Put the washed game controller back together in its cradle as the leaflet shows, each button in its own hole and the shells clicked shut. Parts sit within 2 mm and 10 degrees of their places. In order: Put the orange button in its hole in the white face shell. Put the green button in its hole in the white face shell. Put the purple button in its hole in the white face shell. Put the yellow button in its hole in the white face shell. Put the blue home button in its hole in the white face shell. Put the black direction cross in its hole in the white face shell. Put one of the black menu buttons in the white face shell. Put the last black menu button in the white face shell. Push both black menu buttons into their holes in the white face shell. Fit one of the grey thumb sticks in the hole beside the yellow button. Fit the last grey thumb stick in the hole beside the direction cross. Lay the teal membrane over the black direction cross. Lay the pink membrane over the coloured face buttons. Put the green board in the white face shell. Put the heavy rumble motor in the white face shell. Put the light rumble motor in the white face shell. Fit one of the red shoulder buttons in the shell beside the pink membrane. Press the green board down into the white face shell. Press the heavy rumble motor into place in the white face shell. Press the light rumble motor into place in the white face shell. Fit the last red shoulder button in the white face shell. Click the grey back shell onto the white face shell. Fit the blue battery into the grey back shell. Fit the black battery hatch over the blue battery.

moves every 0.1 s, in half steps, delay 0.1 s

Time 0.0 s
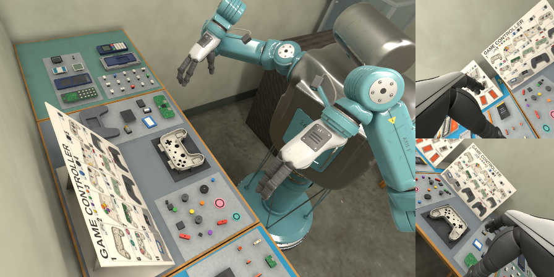C549 R513636430500600500423500437096t515488623i521606624m504606625e525641495 L554610323500600500578500563096t515512623i521394624m504394625e621607310

hold
R500496500 L500496500
R502488500e507480509 L502486502e501488504
R502476502e511464518 L502474502e503478507
R502464502e513456516 L504464503e504470511
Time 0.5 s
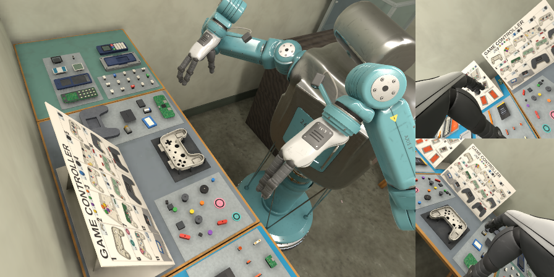C549 R513634430500600500422500437096t515488623i521606624m504606625e526639495 L554607324500600500578500563096t515512623i521394624m504394625e621606310

R502458500e510450512 L502458500e504464513
R500450500e507448505 L500450500500500502500e501458516
R500446500498500502500e506452501 L500448502e501458518
R500450500e506452501 L500450500e501458516
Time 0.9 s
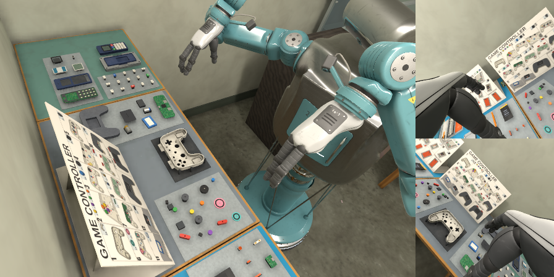C549 R513624431500600500422500437096t515488623i521606624m504606625e528628498 L554597324499600500578501563096t515512623i521394624m504394625e622598314

R500462500e508460503 L500462500e502466512
R500464500e508462503 L500466500e502466512
R500460500e506458501 L500460500e504462513
R502464500e506460501 L500464500e504464511
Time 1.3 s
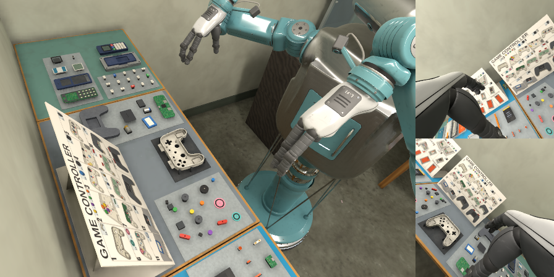C549 R513615431499600499422499437096t515488623i521606624m504606625e529619498 L554588324499600500578501563096t515512623i521394624m504394625e622590317

R500466500e506464501 L500466500e502466511
R498466500e506462501 L500466498e502466511
R500468500e506464501 L500468500e502468511
R500468500e506464501 L500468500e502468511
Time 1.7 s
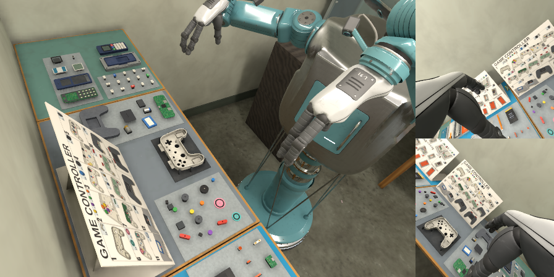C549 R513607431499600499422499437096t515488623i521606624m504606625e530611498 L554580324499600500578501563096t515512623i521394624m504394625e623582319

R500466498500500500500e504464499 L500466500e502466511
R500462500e505462497 L500462500e500464512
R500460500e506458501 L498462500e500462512
R500460500e506456501 L498460500e502460512
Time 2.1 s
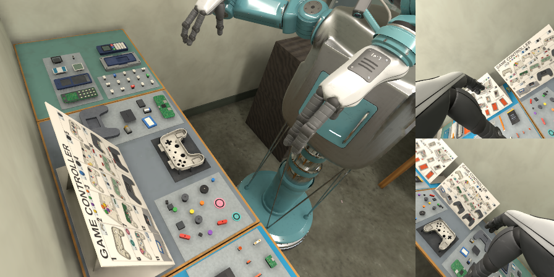C549 R513599431499600499422499437096t515488623i521606624m504606625e531603498 L554573324499600500578501563096t515512623i521394624m504394625e623575321

R498460500e504458499 L500460500e500462512
R498462500e504460499 L500462500e500464512
R500466500e504462501 L498468498500500498500e498468510
R500468500e504466501 L498470498e498470510
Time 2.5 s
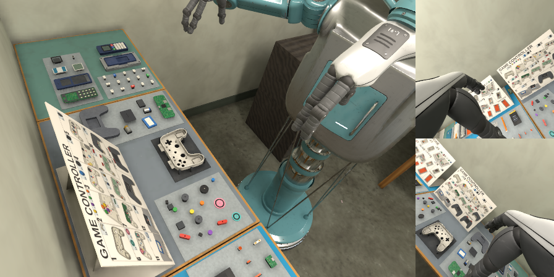C549 R513591431499600499422499437096t515488623i521606624m504606625e532594498 L554564324499600500578501563096t515512623i521394624m504394625e624567324

R498470500500500500500e504466501 L498470500e498472510
R498476498e506468503 L500474500e499478508
R500486500e507476505 L500486500e497490504
R500496500 L498496498e497502504
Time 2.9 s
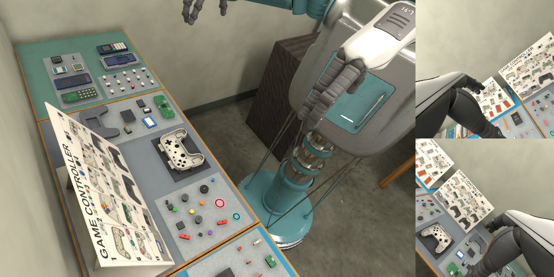C549 R513585430500600500422499437096t515488623i521606624m504606625e533587499 L554559324500600500578500563096t515512623i521394624m504394625e623561326

R500500500500500500500 Le498502502
hold
hold
hold
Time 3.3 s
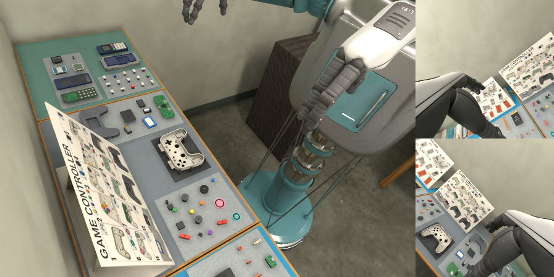C549 R513585430500600500423500437096t515488623i521606624m504606625e534586499 L553559323500600500578500563096t515512623i521394624m504394625e623561326

B501499499
B507493497
B516485494
B525476490
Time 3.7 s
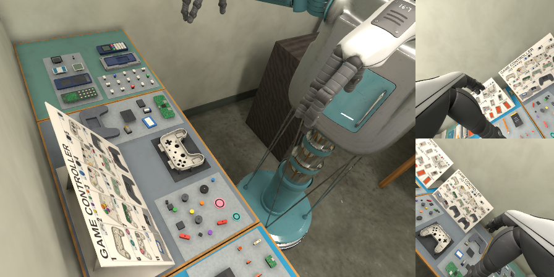C549 R511585431499600500422499437096t515488623i521606624m504606625e532586500 L551558324499600500578500563096t515512623i521394624m504394625e621561327

R490504500500500498500 B532468486
B538463483
B542459482
B543458481
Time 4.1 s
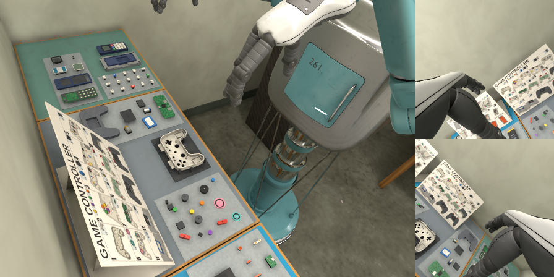C549 R489585440500600500419500441096t515488623i521606624m504606625e516586506 L524558331500600500581500559096t515512623i521394624m504394625e598561330

B543458482
B541460483
B537464484
B531470486
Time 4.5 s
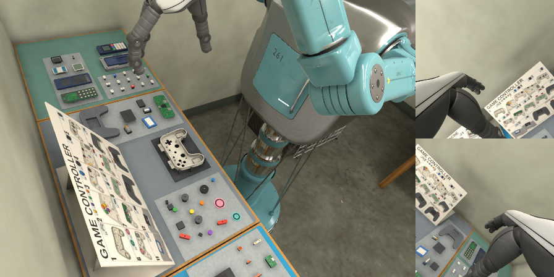C549 R463585452500600500416500446096t515488623i521606624m504606625e494586516 L492559341500600500584500554096t515512623i521394624m504394625e565561336

B523477490
B515485494
B506494497
hold
